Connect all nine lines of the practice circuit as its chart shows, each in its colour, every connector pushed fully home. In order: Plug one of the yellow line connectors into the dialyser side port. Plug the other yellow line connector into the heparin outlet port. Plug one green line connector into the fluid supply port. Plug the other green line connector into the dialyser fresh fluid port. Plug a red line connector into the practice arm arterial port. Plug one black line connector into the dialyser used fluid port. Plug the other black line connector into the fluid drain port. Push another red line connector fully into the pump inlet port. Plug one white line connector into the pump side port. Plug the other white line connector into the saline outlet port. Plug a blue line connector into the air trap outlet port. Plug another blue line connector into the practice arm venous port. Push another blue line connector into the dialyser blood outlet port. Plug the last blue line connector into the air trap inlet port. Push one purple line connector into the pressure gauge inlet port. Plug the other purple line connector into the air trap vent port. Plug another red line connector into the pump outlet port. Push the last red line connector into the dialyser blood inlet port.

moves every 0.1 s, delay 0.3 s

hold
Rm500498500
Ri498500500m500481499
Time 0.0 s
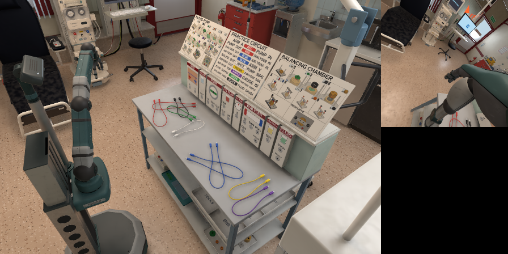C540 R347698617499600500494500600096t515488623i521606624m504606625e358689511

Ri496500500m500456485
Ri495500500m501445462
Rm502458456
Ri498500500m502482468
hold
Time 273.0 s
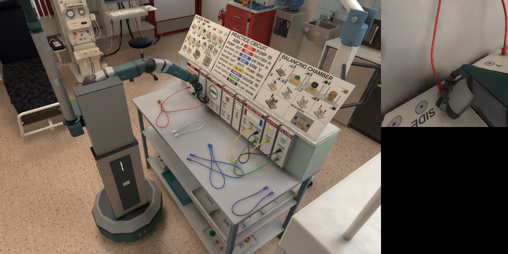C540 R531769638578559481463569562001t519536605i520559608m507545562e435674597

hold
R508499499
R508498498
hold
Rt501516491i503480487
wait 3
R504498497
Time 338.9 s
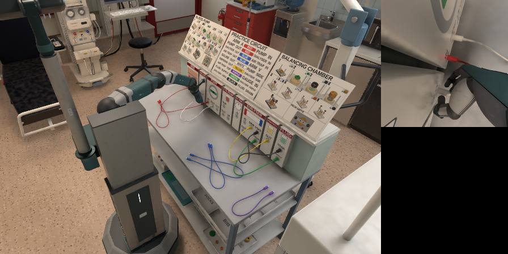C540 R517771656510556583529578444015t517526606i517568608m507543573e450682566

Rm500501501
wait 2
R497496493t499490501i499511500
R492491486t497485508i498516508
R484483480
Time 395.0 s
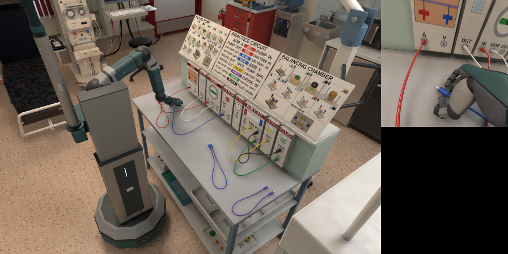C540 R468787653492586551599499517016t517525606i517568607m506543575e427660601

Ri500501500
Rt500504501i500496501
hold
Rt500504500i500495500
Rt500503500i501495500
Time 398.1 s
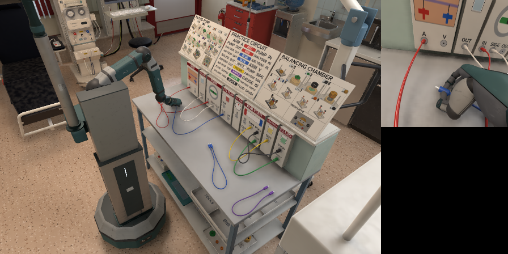C540 R468787653492585551599499516001t517535605i519556607m507545563e427660601

R503470506512509504500t502507497i502491495m500501498
R506470506512510506500i501492495m500500499
R508472507511511509500i499491494
R509475508510511511500m500500501
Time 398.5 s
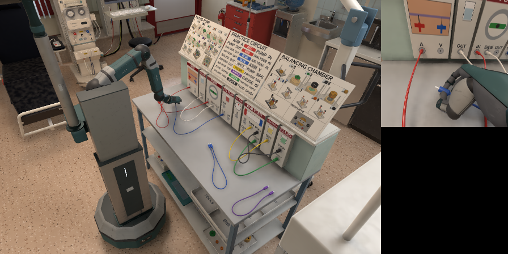C540 R469776655497576565600499506002t518535605i521557608m507546562e426653600

R509478508508511512500
R509481508507511513500
R509485508506511513500t501507497i502491495
R510488508505511513500
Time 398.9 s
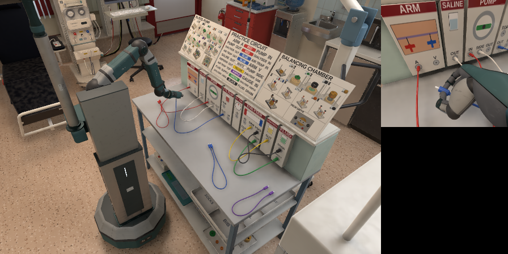C540 R473764658497565576598515491002t518535606i518557608m507545562e423646597

R512493508504511514500
R513497507504512514500
R513500506503512514500t501508496
R514503506502512514500i501490494
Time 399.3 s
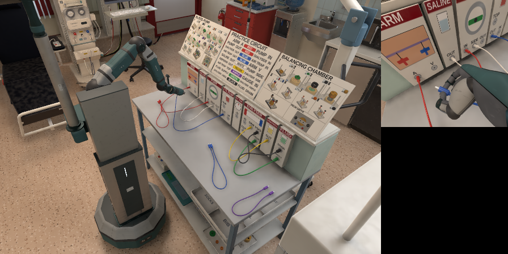C540 R476759662497559581592533479002t518534606i519557608m507546562e422643596

R515506506501512513500t501507497i501491495
R517508507500512513500t501508496i502490494
R519510508499512514500t502510496i503489493
R521511509498512514500t502512495i503487492
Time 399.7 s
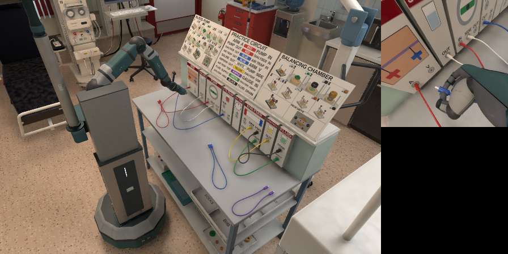C540 R482760665500556583578552465002t518534606i518557608m507546562e423645597

R523514510497511513500t502514493i501485490
R524517511496510512500t503516492i498484489
R520516510496507509500t504517490i502483488
R515513508497504506500
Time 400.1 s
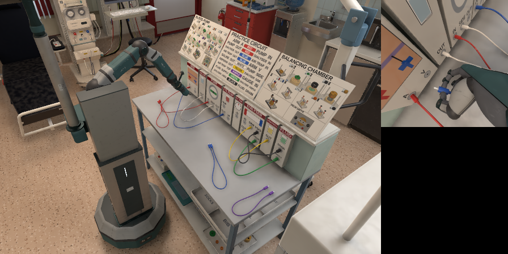C540 R492765670504558581556566450001t517535606i520556607m507546562e426653599

R509507504498502503500
hold
Rt503516492i503484490
Rt502511495i502488493m500500499
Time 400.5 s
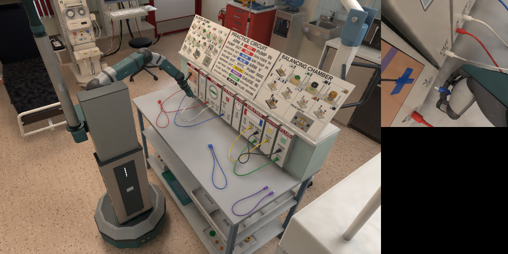C540 R498771673504562578546568443001t518535605i519556607m507546562e429664601

Rt502507497i501491495
R500500501501503501500i501492495
R501500501501505502500t502507497
R501501502502506502500m500500501
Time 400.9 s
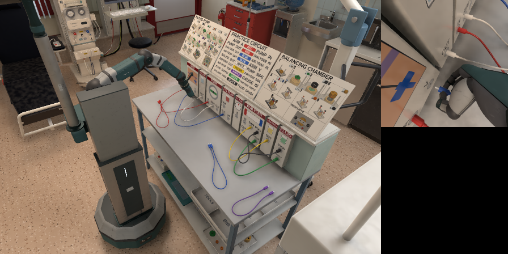C540 R498771673504563578545568443001t518535606i519556608m507546562e430665601

R502501502502507502500
R502501502501506503500
R501501501501504502500
R500500501
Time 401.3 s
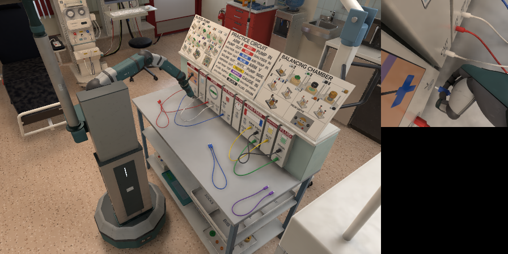C540 R499771674509561579538571441002t519534606i518557608m507546562e430666601

R500500500500501500500
hold
hold
R501500501
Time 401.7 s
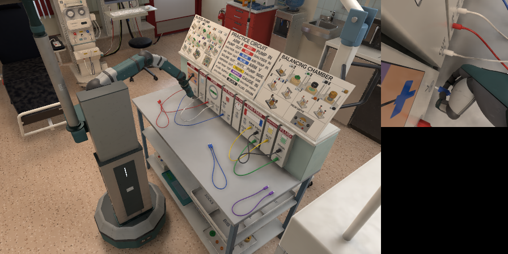C540 R499772674511560579535572440002t519534606i518557607m507546562e430666602

R503500502
R504500503
R504500503
R504499502
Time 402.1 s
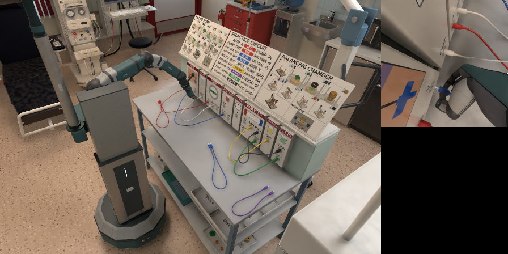C540 R500772675511560579534572440002t519534606i518557607m507546562e430667602

R504499502
Rt502508497i502491495
Rt502510495i502489493
Rt503512494i503487492
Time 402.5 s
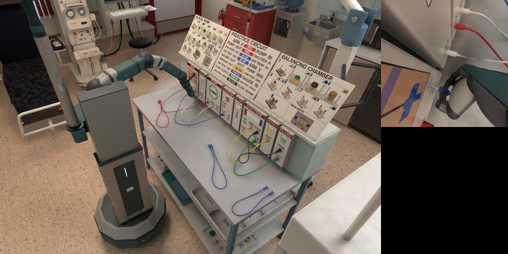C540 R501772676511561579534572440002t518534606i519557607m507546562e430669602

Rt503514493i503486491
Rt503516491i504483489
R502498502t503517491
R502496502
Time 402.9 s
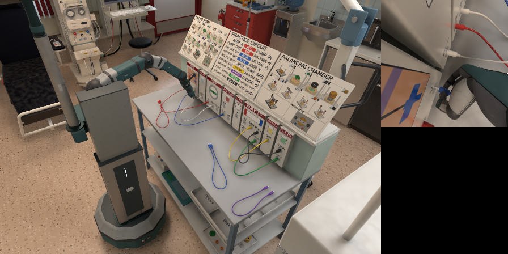C540 R501772675511561579534572440002t518535605i519557607m507546562e430669602

R501497503
R500500503
R499502502
R500503501
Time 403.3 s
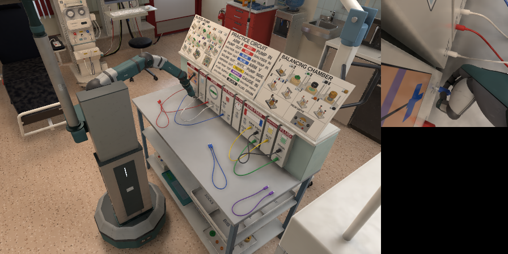C540 R502771676511560579534572440001t518535605i519556607m507546562e430669602

R500503499
R500502498t503515492i504485490
R501501498t503517491i504483489
R502500498
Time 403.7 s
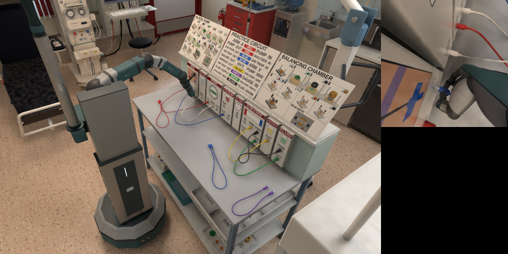C540 R502772676511560579534572440001t518535605i519556607m507546562e430669602

R502499498
hold
R500500500
hold
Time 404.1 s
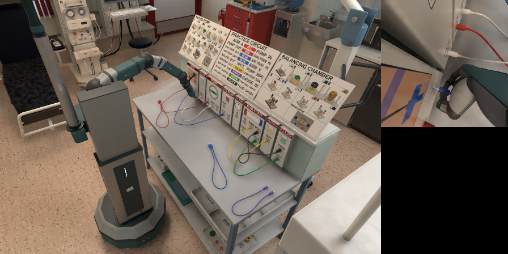C540 R502771676511560579535572440001t517535606i519556607m507546562e430669602

R500501501
hold
hold
hold
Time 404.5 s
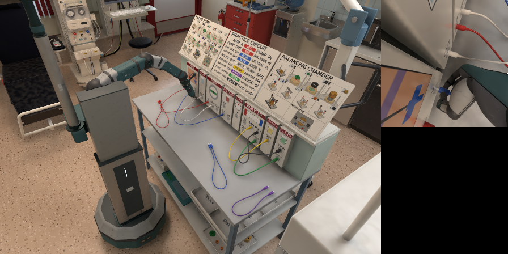C540 R502771676511560579535572440001t517535606i519556607m507546562e430669602

R502500500
R503499500
R504498499
R504496499
R504496500
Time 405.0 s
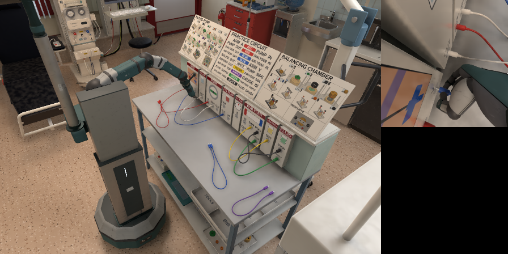C540 R502771676511560579535572440001t517535606i519556607m507546562e430670602

R505496502t506518490
R505496504
R506496505
R507496505
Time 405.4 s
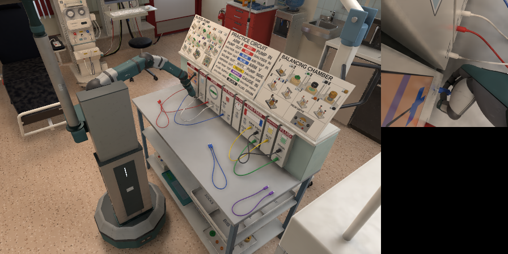C540 R503771676511561579534572440001t516535606i519556608m507546562e431670602

R508495505
hold
R506495504
hold
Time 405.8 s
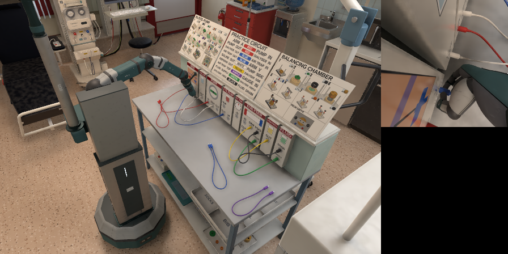C540 R504771676511561579534572439001t517535606i519556608m507546562e431671602

hold
R504496502t504512494i503488492
R503497501500500500500t501503499i501497499
R502496501t500498500i500501500
